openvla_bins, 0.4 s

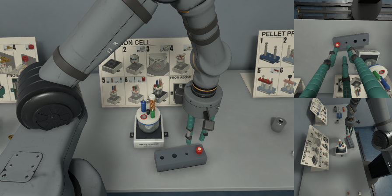R 153 122 693, 3 73 69, -72 49 -49, 37. Base. Camera 702, -3 -73 -69

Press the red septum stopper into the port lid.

143 150 136 127 107 109 73 128 128 128
